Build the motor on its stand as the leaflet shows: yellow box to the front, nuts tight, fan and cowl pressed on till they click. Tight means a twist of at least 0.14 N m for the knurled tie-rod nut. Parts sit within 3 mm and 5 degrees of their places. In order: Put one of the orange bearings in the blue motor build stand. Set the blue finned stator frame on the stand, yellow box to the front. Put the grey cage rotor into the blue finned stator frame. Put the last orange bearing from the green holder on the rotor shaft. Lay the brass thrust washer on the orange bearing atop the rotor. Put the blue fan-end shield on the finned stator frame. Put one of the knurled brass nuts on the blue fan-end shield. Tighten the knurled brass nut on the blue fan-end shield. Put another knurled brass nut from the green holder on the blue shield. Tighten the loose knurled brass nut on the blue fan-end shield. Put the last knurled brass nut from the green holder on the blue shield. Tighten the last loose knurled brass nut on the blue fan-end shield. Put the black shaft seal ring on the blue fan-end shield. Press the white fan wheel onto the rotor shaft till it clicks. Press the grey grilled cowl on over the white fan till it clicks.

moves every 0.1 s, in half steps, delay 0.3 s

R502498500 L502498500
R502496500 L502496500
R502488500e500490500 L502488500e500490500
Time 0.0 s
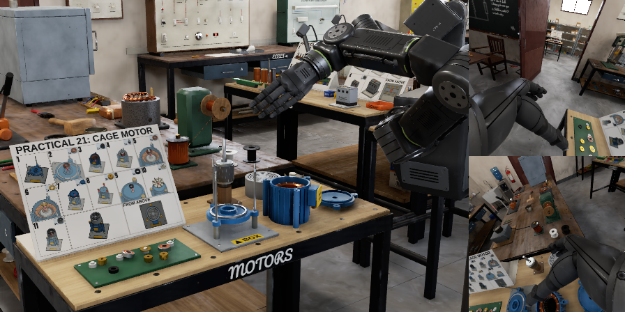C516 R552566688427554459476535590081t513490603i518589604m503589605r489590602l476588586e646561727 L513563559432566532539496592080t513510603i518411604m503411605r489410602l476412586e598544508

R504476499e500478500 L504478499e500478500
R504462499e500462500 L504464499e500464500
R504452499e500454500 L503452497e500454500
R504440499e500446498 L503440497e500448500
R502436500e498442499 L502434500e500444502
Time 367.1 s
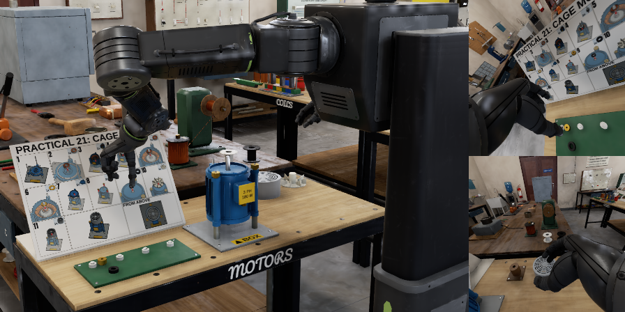C516 R550603687432571482474500597035t513515604i520563605m505563605r492534556l482533550e656555649 L431615593499600500588501452049t513502605i517418606m504462578r492466555l482467550e449536514

Lm500500497
L499504496t500498501i500508502
L487534487t500492501i500512501
L472568476t500488501i500511501
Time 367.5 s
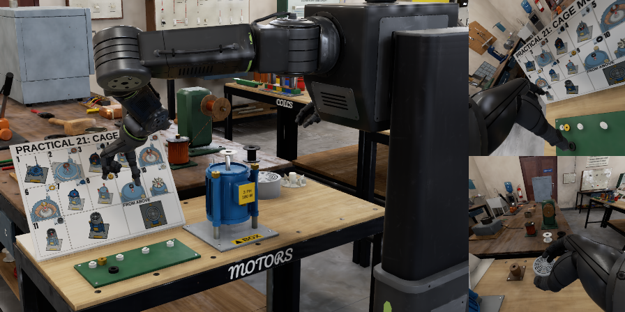C516 R550603687432571482474500597035t513515604i520563605m505563605r492534556l482533550e656555649 L431615593499600500588501452061t513511603i513411604m505464563r492466555l482467550e449536514

L462594468t500489501i500511500
L457604465i500512500
L457606465t500496499i500511500
L459604464t500496498i500504500
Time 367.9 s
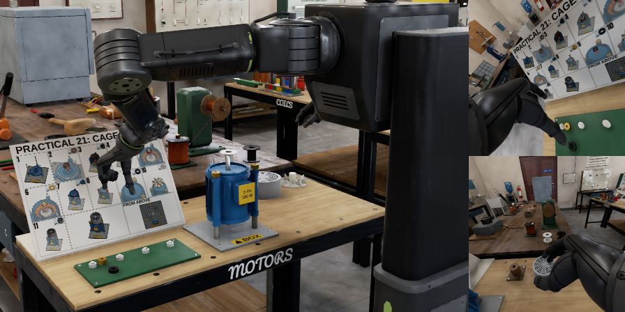C516 R550603687432571482474500597035t513515604i520563605m505563605r492534556l482533550e656555649 L427624590500600500588500452043t513500606i513425605m505463562r492466555l482467550e449538515

L466598469t500493499i500504500
L474590475t500490500
L484578483t500498500i500504499
L492564492t501491499i501512498m500500498r500500499l501499499
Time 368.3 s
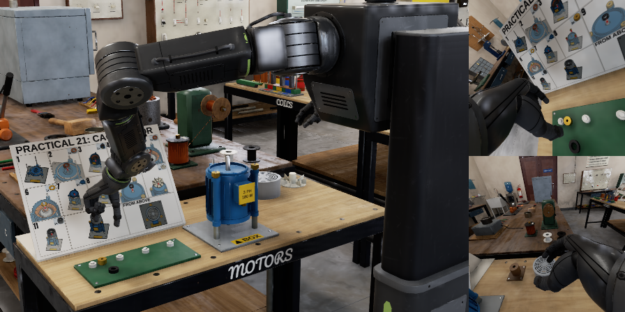C516 R550603687432571482474500597035t513515604i520563605m505563605r492534556l482533550e656555649 L420642585500600500588500452031t513493604i513435605m505463562r492466555l482467550e449545520

L499542496t500497500i499500500m500500501r500501501l501500500
Lt500497500i500500501m500500501
Li499494501m500500501
hold
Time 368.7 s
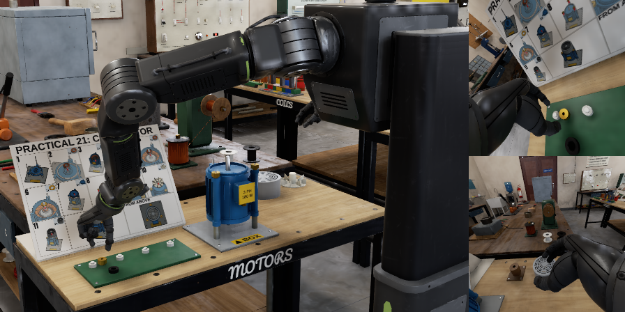C516 R550603687432571482474500597035t513515604i520563605m505563605r492534556l482533550e656555649 L417654582500600500588500452018t513484604i513443604m505464561r492466555l482467549e450552524

hold
L503510505500498498500
L507522511
L509530512
L508530508
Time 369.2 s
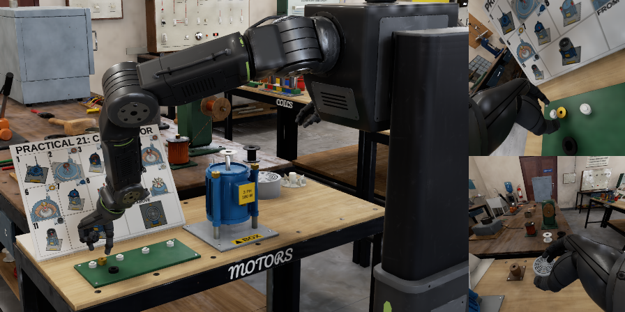C516 R550603687432571482474500597035t513515604i520563605m505563605r492534556l482533550e656555649 L418655583500600500588501452021t513484604i513437606m505464563r492467556l482467550e450553525

L505530503
L502526501
L502518500
hold
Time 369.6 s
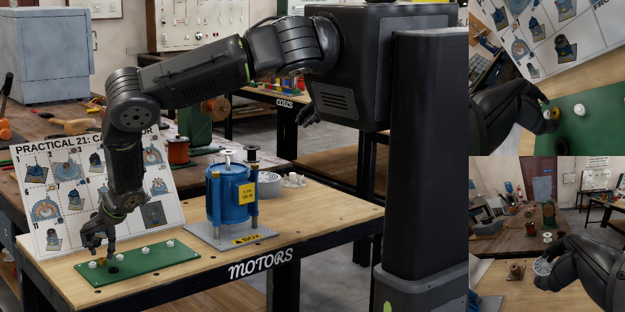C516 R550603687432571482474500597035t513515604i520563605m505563605r492534556l482533550e656555649 L419660585501600500588499452021t513484604i513437606m505464563r492467556l482467550e451557529

hold
hold
Lt500497500i500503500
Lt500494500i500506500
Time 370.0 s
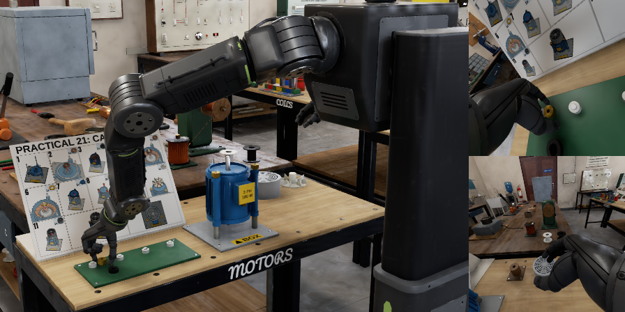C516 R550603687432571482474500597035t513515604i520563605m505563605r492534556l482533550e656555649 L419663585501600500588500452021t513484604i512437606m505464563r492467556l482467550e452559530

Li500506500
Lt500495500i500506500
Lt499496500i500506500
Lt499496500i500506500
Lt500496500i501507500
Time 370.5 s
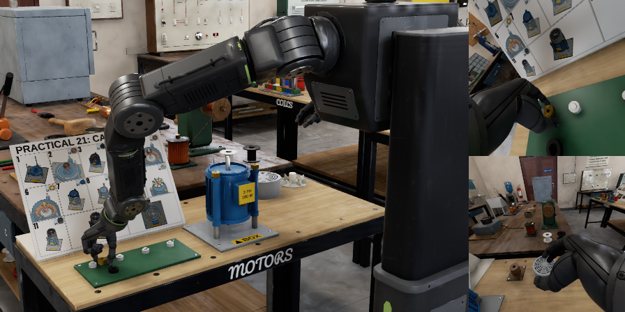C516 R550603687432571482474500597035t513515604i520563605m505563605r492534556l482533550e656555649 L419663585500600500588500452013t513479604i513443606m505464562r492467556l482467550e452559530

Lt501497499i501505498
Lt501491497i502510496m500500498r500500498l500499499
Lt501485495i502514494m500500497l500500498
Lt502484495r500500497
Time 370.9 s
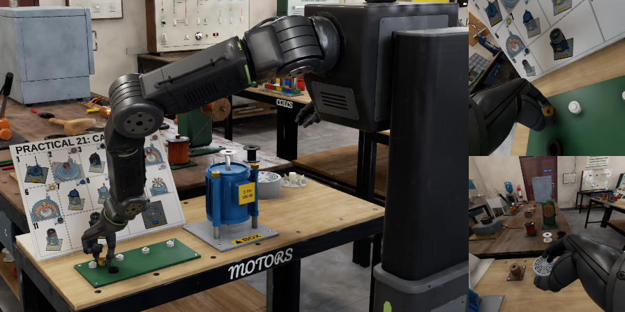C516 R550603687432571482474500597035t513515604i520563605m505563605r492534556l482533550e656555649 L419663585500600500588500452009t512477605i513447606m505464562r492467556l482467550e452559530

Li502514495m500500497l501500498
Lr500500498l501500498
Lm500500497r500500498
Lr500500498l500500498
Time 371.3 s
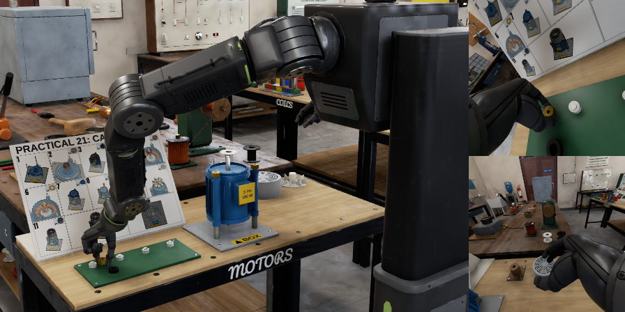C516 R550603687432571482474500597035t513515604i520563605m505563605r492534556l482533550e656555649 L419663585500600500588500452007t513476604i513448605m505463560r492467553l482467548e452559530

hold
Lm500500498r500500498l500500498
L502490500
L502472500e493478496
L502454500500502500500m500500498r500499499l500499499e489464486
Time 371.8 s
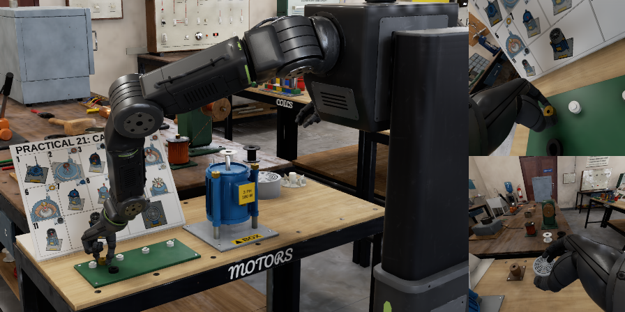C516 R550603687432571482474500597035t513515604i520563605m505563605r492534556l482533550e656555649 L419663585500600500588500452007t513476604i513448605m505463556r492467550l482467545e452559530

L507438503500506500500e487456478
L516424509500516500500e488446466
L529408518500528500500m500499499r500499499l500499499e489440461
L538396522500538500500e493440452
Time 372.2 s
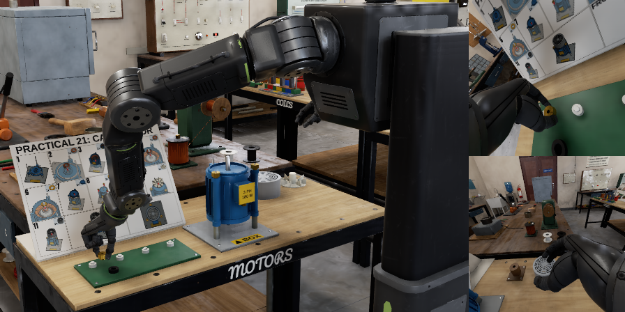C516 R550603687432571482474500597035t513515604i520563605m505563605r492534556l482533550e656555649 L419657585500600500587500452007t513476604i513448605m506463554r492466549l482466544e451554527

L541388527500542500500e498446447
L543388527500544500500
L544388529500544498500r499499499
L549394534500544498500e505466462
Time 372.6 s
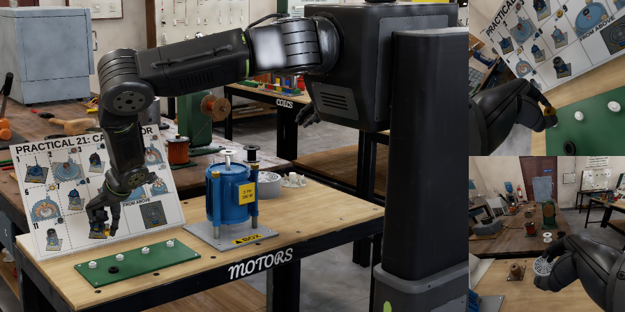C516 R550603687432571482474500597035t513515604i520563605m505563605r492534556l482533550e656555649 L424641588500600500577500436008t513476604i513448605m506462553r492465548l482465543e449545519

L553406543500544498500
L562424555500540500500
L570444570502536500500
L580462586501530498500
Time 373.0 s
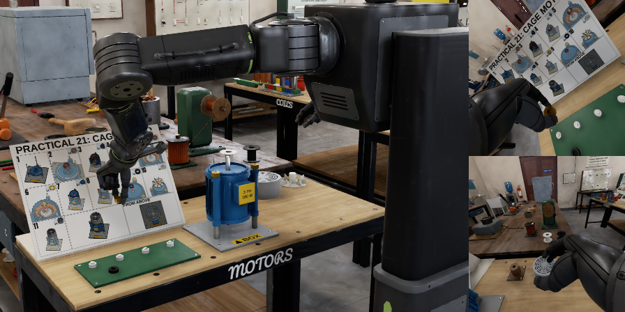C516 R550603686432571482474500597035t513515604i520563605m505563605r492534556l482533550e656555649 L432623594500600499559500419008t513476604i513448605m506462553r491465547l482465543e450538512

L586478595500528498500e485492586
L589486600500528500500
L591488602500528500500
L591490602502526500500
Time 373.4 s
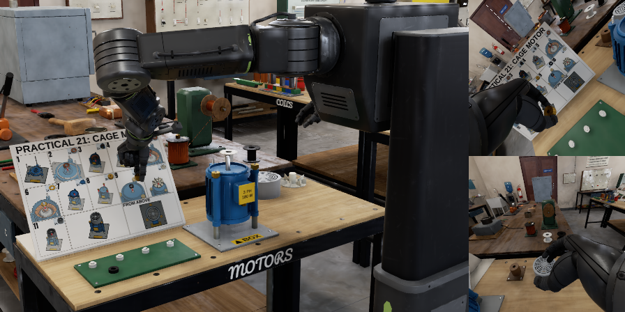C516 R550603687432571482474500597035t513515604i520563605m505563605r492534556l482533550e656555649 L444616607500600499542500409008t513476604i513448605m506462553r491465547l482465543e448536520

L591490602502526500500e505500610
L591490602502526500500e512498614
L591488602500528500500e518492613
L591488602500526500500e526492613
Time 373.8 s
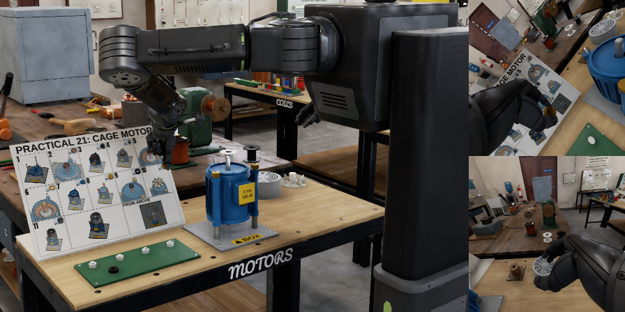C516 R550603687432571482474500597035t513515604i520563605m505563605r492534556l482533550e656555649 L459614625500600499527499404008t513476604i513448605m506462553r491465547l482465543e448536537

L591488600502526500500
L583494592502524500500
L569510574502520500500
L547518551502514500500
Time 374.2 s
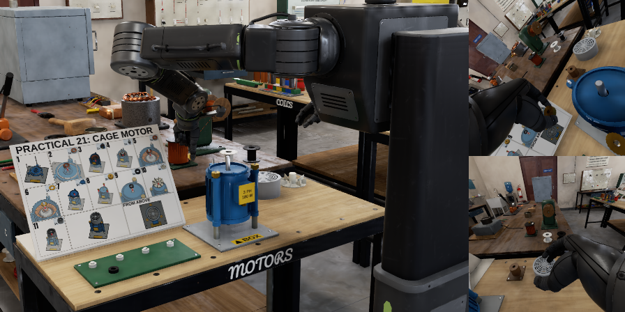C516 R550603687432571482474500597035t513515604i520563605m505563605r492534556l482533550e656555649 L475612643500600499512499401008t513476604i513448605m506462553r491465547l482465543e452535557

hold
L508506506
hold
hold
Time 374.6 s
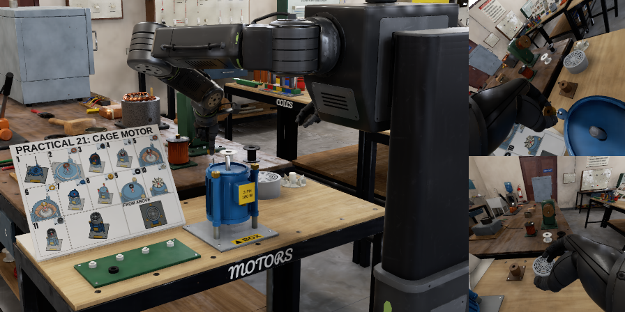C516 R550603687432571482474500597035t513515604i520563605m505563605r492534556l482533550e656555649 L484615653500600499502499400008t513476604i513448605m506462553r491465547l482465543e457537568

hold
hold
hold
hold
L499500496
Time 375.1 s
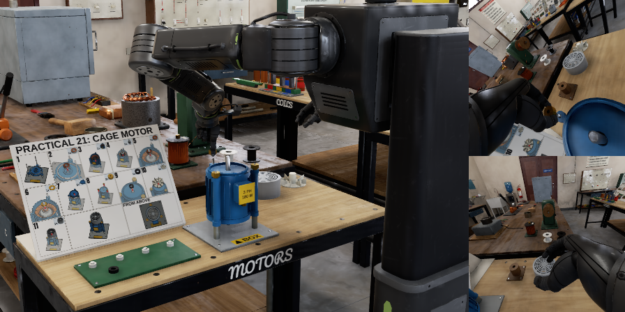C516 R550603687432571482474500597035t513515604i520563605m505563605r492534556l482533550e656555649 L484615653500600500502500400008t513476604i513448605m506462553r491465547l482465543e457538568

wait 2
L499500496
L501504496
L503508495
L503510495
L501512498
L500512498
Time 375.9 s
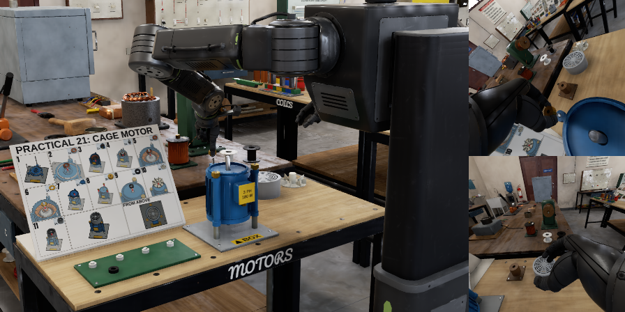C516 R550603687432571482474500597035t513515604i520563605m505563605r492534556l482533550e656555649 L484615653500600500502500400008t513476604i513448605m506462553r491465547l482465543e457538568

L500512498
L499512496
L499512496
L499512496
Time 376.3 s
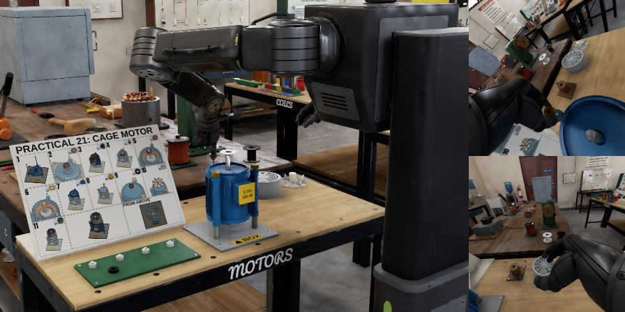C516 R550603687432571482474500597035t513515604i520563605m505563605r492534556l482533550e656555649 L484618653500600500502500400008t513476604i513448605m506462553r491465547l482465543e457540568

L500510498
hold
L499502496
hold
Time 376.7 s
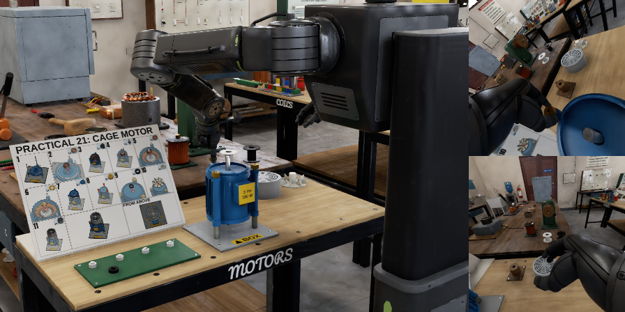C516 R550603687432571482474500597035t513515604i520563605m505563605r492534556l482533550e656555649 L484620653500600500502500400008t514476604i513448605m506462553r491465547l482465543e457541568

hold
L499502496498516500500e505484511
L501502496498530500500
L499502496500540500500
L499502496500544500500e508476517
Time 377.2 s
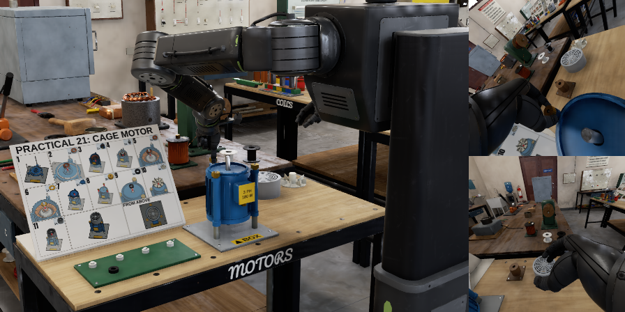C516 R550603687432571482474500597035t513515604i520563605m505563605r492534556l482533550e656555649 L484620653500600500502500400008t514476604i513448605m506462553r491465547l482465543e457541569

L499500496500544500500e504494509
L499500496500544500500
L499502496502544500500
L499502496502546500500
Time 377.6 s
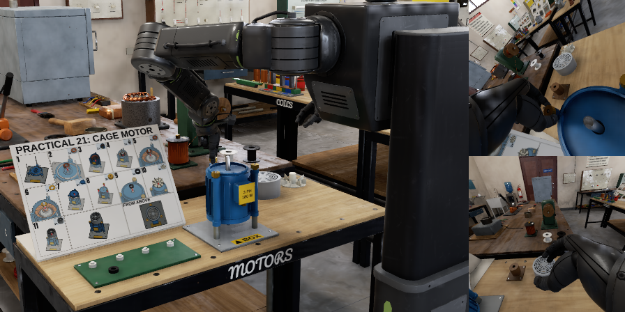C516 R550603687432571482474500597035t513515604i520563605m505563605r492534556l482533550e656555649 L485620653500600499479499402008t514475604i513448605m506462553r491465547l482465543e458536571

L499502496502546500500t499486496r500499500
L499502496500546500500
L499502496500544500500
L501502496500542498500
